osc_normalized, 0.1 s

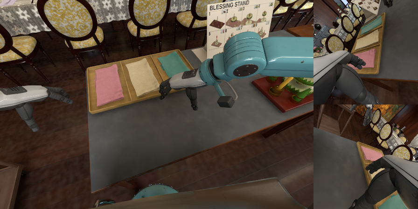R 407 -117 152, 1 0 -100, 55 84 0, 96, tips 15 -12 123, 21 105 124, 4 106 125. L 415 284 153, 2 1 -100, -79 62 -1, 96, tips 15 12 123, 21 -106 124, 4 -106 125. Base. Head -8 55. Camera 156 -10 509, 57 -8 -82, -14 -99 0

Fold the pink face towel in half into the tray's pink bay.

[-0.005, -0.014, 0.002, 0.003, 0.005, -0.006, -1.00, 0.000, 0.000, 0.000, 0.000, 0.000, 0.000, 0.000, 0.000, 0.000, -0.018, 0.011, 0.002, -0.003, 0.003, 0.012, -1.00, 0.000, 0.000, 0.000, 0.000, 0.000, 0.000, 0.000, 0.000, 0.000, 0.000, 0.000, 0.000, 0.000, 0.000]
